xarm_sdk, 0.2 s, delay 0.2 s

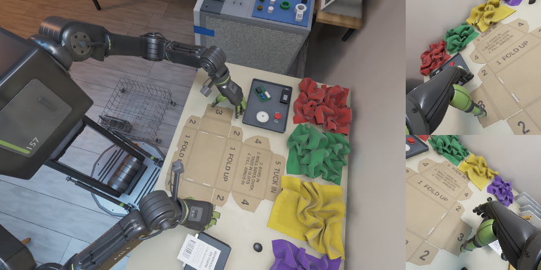R 523 27 931, -20 5 -98, 94 28 -18, 90, tips 15 -4 125, 21 100 126, 4 101 126, -12 100 122, -28 98 105. L 446 392 889, -14 -14 -98, -98 -12 16, 90, tips 15 4 125, 21 -100 126, 4 -101 126, -13 -100 122, -28 -98 105. Base. Camera 566 8 1615, -19 32 -93, 88 48 -1
right.set_servo_cartesian([523.1, 26.7, 931.1, -169.6, -5.8, 105.3])
right.set_gripper_position(798)
right.move_thumb(14.9, -4.1, 125.2)
right.move_index(21.1, 100.5, 125.9)
right.move_middle(4.0, 101.4, 126.0)
right.move_ring(-12.5, 99.8, 121.7)
right.move_little(-27.8, 98.4, 105.4)
left.set_servo_cartesian([446.3, 392.5, 888.8, 170.8, -6.6, -82.0])
left.set_gripper_position(796)
left.move_thumb(15.0, 4.1, 125.3)
left.move_index(21.1, -100.5, 125.9)
left.move_middle(4.0, -101.3, 125.9)
left.move_ring(-12.5, -99.7, 121.6)
left.move_little(-27.8, -98.4, 105.4)
base.move(0.0, 0.0, 0.0)

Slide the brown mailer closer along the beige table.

right.set_servo_cartesian([524.3, 30.3, 865.3, -169.7, -5.8, 105.3])
right.set_gripper_position(286)
right.move_thumb(16.6, 38.4, 123.0)
right.move_index(20.3, 77.4, 128.0)
right.move_middle(4.0, 88.5, 125.7)
right.move_ring(-12.5, 96.6, 121.7)
right.move_little(-28.1, 97.2, 106.1)
left.set_servo_cartesian([445.2, 397.9, 841.6, 170.9, -6.6, -82.0])
left.set_gripper_position(447)
left.move_thumb(15.7, -15.1, 124.6)
left.move_index(20.9, -89.6, 126.9)
left.move_middle(4.0, -92.8, 125.5)
left.move_ring(-12.5, -96.3, 121.7)
left.move_little(-28.0, -97.2, 106.1)
